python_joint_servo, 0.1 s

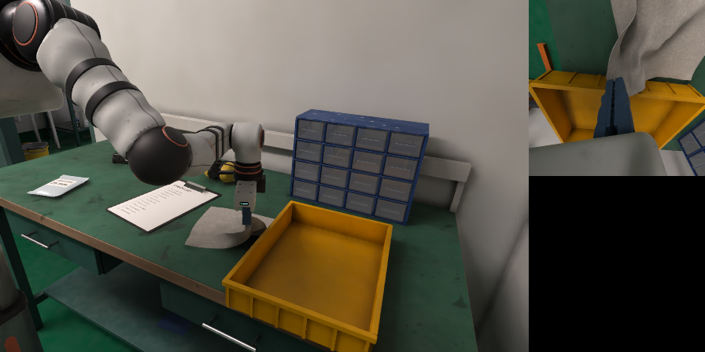R joints -18 54 112 51 -86 82, 317 -380 931, -1 -1 -100, 90 43 -1, 2. Torso joints 914. Camera -260 -701 1329, 83 40 -39, 45 -89 4
arm.servo_j([-0.315, 0.950, 1.953, 0.883, -1.502, 1.435])
arm.gripper.move(0.002)
torso.move(0.914)

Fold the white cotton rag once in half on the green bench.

arm.servo_j([-0.373, 0.950, 1.955, 0.859, -1.476, 1.427])
arm.gripper.move(0.000)
